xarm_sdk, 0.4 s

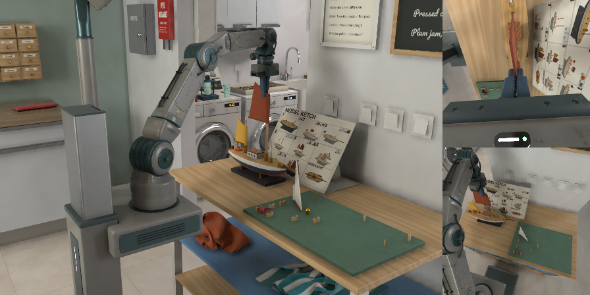R 635 156 364, 0 0 -100, 100 2 0, 2. Camera -511 -1269 671, 53 80 -28, 84 -55 0
arm.set_servo_cartesian([635.3, 155.7, 364.4, 180.0, 0.1, 91.1])
arm.set_gripper_position(15)

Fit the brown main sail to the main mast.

arm.set_servo_cartesian([635.5, 156.3, 279.6, 179.9, 0.1, 91.1])
arm.set_gripper_position(0)
